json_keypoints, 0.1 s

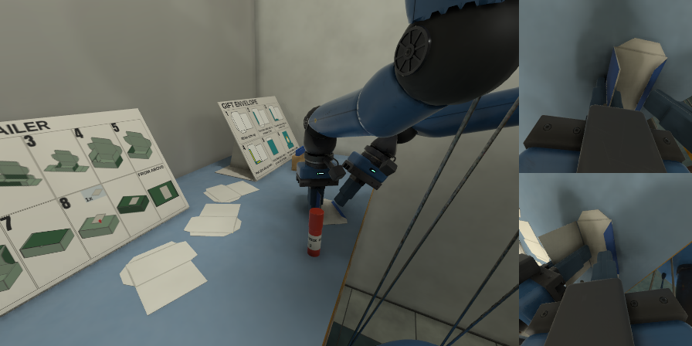R 304 122 32, 11 54 -84, -16 -82 -55, 0. L 312 192 13, 0 0 -100, -20 -98 0, 4. Base. Camera -184 464 321, 91 -23 -35, -25 -97 -2
{"right": {"points": [290.2, 57.5, 131.9, 305.3, 130.3, 37.1, 302.1, 113.9, 26.1]}, "left": {"points": [311.5, 191.9, 133.2, 309.3, 180.2, 13.1, 314.2, 204.2, 13.2]}, "base": [0.0, 0.0, 0.000]}

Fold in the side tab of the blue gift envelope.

{"right": {"points": [291.2, 58.0, 131.7, 306.5, 131.2, 37.2, 303.0, 113.9, 25.6]}, "left": {"points": [311.9, 192.2, 129.2, 309.3, 182.4, 9.2, 313.2, 202.0, 9.2]}}
